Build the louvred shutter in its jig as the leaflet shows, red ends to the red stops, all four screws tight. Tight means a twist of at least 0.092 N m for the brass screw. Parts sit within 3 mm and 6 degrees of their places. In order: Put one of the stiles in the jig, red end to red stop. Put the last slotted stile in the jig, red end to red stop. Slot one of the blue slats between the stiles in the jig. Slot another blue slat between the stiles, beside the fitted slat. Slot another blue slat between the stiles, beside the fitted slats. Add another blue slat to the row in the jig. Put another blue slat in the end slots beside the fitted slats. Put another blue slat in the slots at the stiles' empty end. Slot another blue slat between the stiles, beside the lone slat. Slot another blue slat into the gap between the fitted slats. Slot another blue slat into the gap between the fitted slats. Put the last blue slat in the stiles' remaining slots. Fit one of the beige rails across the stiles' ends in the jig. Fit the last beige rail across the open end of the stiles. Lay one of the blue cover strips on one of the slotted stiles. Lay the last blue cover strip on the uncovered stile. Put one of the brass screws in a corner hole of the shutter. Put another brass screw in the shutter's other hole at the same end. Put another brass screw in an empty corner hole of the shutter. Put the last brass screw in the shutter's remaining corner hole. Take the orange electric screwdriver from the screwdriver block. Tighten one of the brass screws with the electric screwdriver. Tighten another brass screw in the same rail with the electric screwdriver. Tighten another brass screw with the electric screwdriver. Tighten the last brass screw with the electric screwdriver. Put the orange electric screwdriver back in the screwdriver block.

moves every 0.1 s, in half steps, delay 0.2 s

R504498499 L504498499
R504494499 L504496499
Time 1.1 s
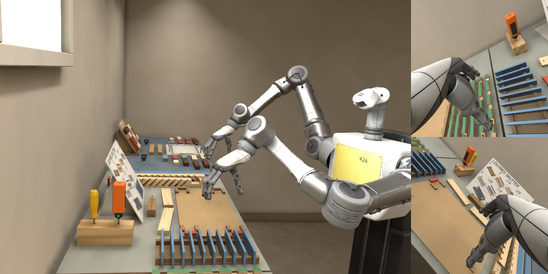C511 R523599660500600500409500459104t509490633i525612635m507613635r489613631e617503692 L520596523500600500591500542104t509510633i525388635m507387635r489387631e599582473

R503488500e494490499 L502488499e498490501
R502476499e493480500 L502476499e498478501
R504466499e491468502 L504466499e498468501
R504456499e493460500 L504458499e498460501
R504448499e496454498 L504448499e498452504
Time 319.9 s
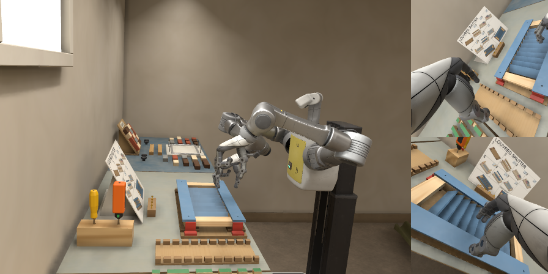C511 R531625627499600500400499494063t512511634i525590635m507590636r489544571e538567715 L524587541501600500590499456044t512491632i516407634m507453580r489457571e627558538

B503560473
B503559473
B502557475
B502552477
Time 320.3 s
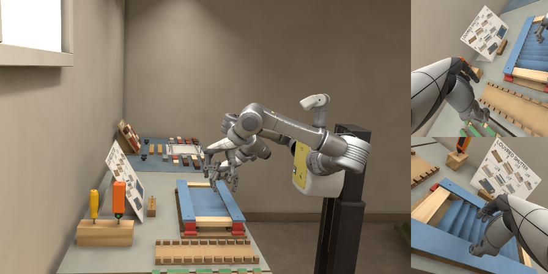C511 R527625613499600500400499502063t512511634i525590635m507590636r489544571e540567700 L513587528501600500586499450044t512491632i516407634m507453580r489457571e615558517

B502545480
B502537483
B501528487
B501517492
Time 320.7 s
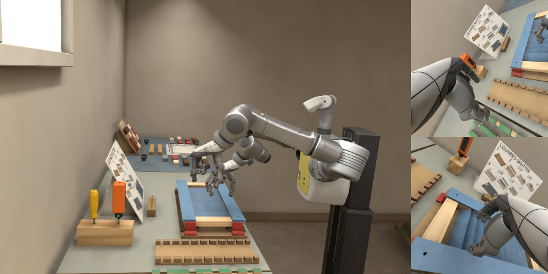C511 R522625601499600500400499508063t512511634i525590635m507590636r489544571e541567688 L503587517501600500583499444044t512491632i516407634m507453580r489457571e605558500

hold
hold
hold
hold
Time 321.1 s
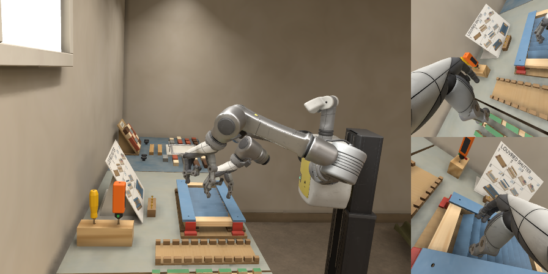C511 R521625597499600500401499510063t512511634i525590635m507590636r489544571e541567685 L500587514501600500582499443044t512491632i516407634m507453580r489457571e603558496

hold
R494500502t500502500i500498500m500498500 L502500499
R482502509500498500500t501505500i500494500m500494500
R464504515500496500500t501508500i500491500m500491500
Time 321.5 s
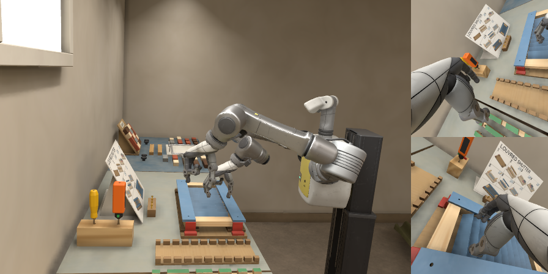C511 R521625598499600500401499510063t512511634i525590635m507590636r489544571e541567685 L500587514501600500582499443044t512491632i516407634m507453580r489457571e603558497

R443508518500494500500t502510500i500490500m500490500
R418510518498492501500t502511500i500490500m500489500
R401512519498492501500t502510500i500490500m500489500e495518519
R393512522498492501500t502509500i500490500m500494499e496516511
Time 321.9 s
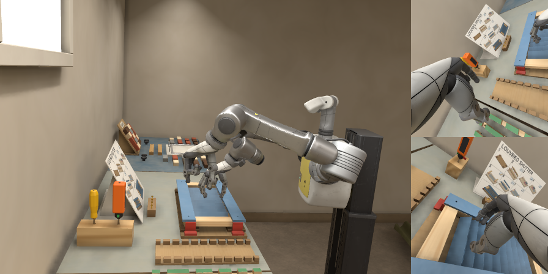C511 R514626600500600501400500507046t513519634i525581635m507581636r489544571e541569688 L500587514501600500582499443044t512491632i516407634m507453580r489457571e603558497

R391512523498490501500t501508500i500495500m500494499e496520508
R390512524498490501500t500503500i500496500m500496500e497526502
R390510524498490501500i500499500m500500501e498528494
R390510524500490503500t500504499i500496499m500498499e501524484
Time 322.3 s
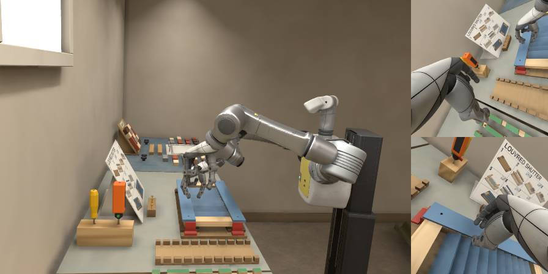C511 R489630604501600501400501500021t515532634i525569635m507569635r489544571e540573691 L500587514501600500582499443044t512491632i516407634m507453580r489457571e603558496

R392510527498490504500t500501500i500499500m500499500e500524477
R398514525498490504500t500502500i500499500m500498500
R407520526498490504500t500507498i500497499m500496499r500500498
R426526522500492503500t500500501i500501500m500501500r500500501
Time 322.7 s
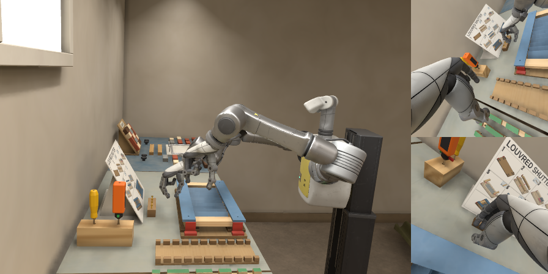C511 R470632608501600501400501494017t516534634i525566635m507568635r489544571e540576689 L500587514501600500582499443044t512491632i516407634m507453580r489457571e603558497

R446530519t500498501
R470526510498498504500m500502501
R488522504
R497518502
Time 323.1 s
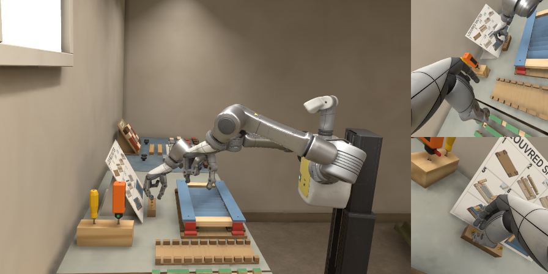C511 R452638613501600501401501489017t516534634i525567635m507568635r489544572e541584681 L500587514501600500582499443044t512491632i516407634m507453580r489457571e603558496

R501512502
R503506500
R504500502500500500500
R504498502
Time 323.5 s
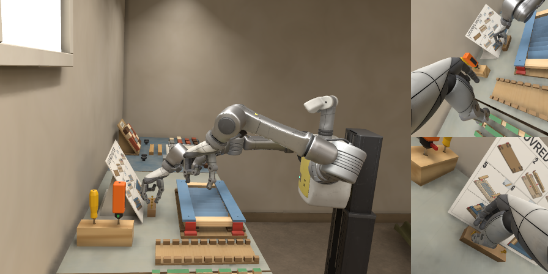C511 R451642613500600500401500488018t516534634i525568635m507568636r489544572e541587680 L500587514501600500582499443044t512491632i516407634m507453580r489457571e603558496

hold
hold
R504500505
R505506506
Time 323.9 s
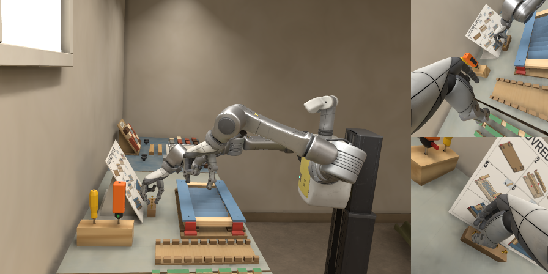C511 R451642613500600500401500488018t516534634i525568635m507568636r489544572e541587680 L500587514501600500582499443044t512491632i516407634m507453580r489457571e603558496

R505514506
R506520505500498500500
R505518504
R505512504
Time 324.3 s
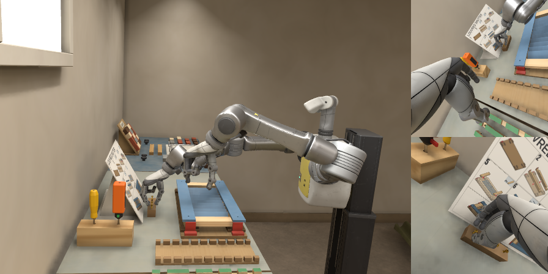C511 R451644613500600500401500488018t516534634i525568635m507568636r489544572e541588680 L500587514501600500582499443044t512491632i516407634m507453580r489457571e603558496

R504504502
hold
hold
Rt500503500i500499500m500498500
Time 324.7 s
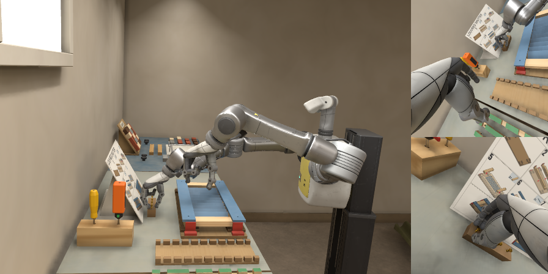C511 R451647613500600500401500487018t516534634i525568635m507568636r489544572e541589680 L500587514501600500582499443044t512491632i516407634m507453580r489457571e603558496

Rt501506500i500496500m500494500
Ri500495500
Rt501505500i500495500m500494500
Rt501505500i500495500m500494500
Rt501505500i500495500m500494500
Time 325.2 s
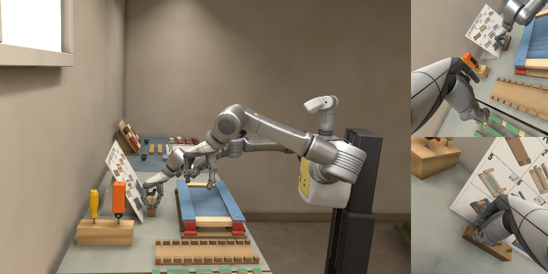C511 R451647613500600500401500487007t517539635i526563635m507562636r489544572e541589680 L500587514501600500582499443044t512491632i516407634m507453580r489457571e603558496

Rt500501500i500495500m500498499
Rt500501500i500497500m500498499
R502494503t501506498i499499499m500497498r500500498
R502488503i499499499r500500497
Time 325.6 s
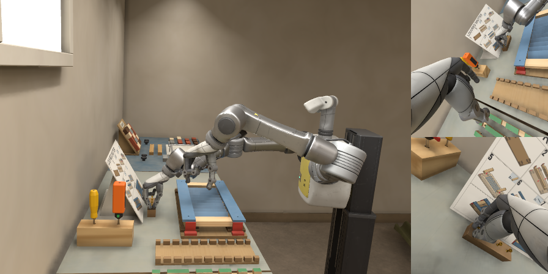C511 R451647613500600500401500487000t517542635i526558636m507557636r489544572e541589680 L500587514501600500582499443044t512491632i516407634m507453580r489457571e603558496

R505482504t501506498i499498499m499496499r500500497
R505474504t500504499i500496499r500500497
R505466504t500503499m500498500r500500497e504476495
R506460501t500504499i500498499r500500497e501474492
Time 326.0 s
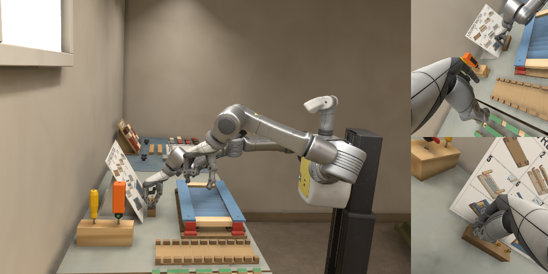C511 R451645613500600500401500487000t518546634i525558635m507554635r489544569e540588681 L500587514501600500582499443044t512491632i516407634m507453580r489457571e603558496

R510456497m500499499r500501497
R520454487500496500500t500504499
R531458478500494500500
R547466466500490500500
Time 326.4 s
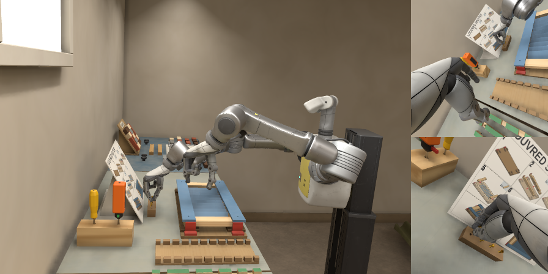C511 R452637613500600500401500487000t518547634i526557635m507553634r489544564e540582682 L500587514501600500582499443044t512491632i516407634m507453580r489457571e603558496

R560474454500486500500
R572482442500484500500t500503499
R578486437500482500500e503486488
R584490432500480497500e507484482
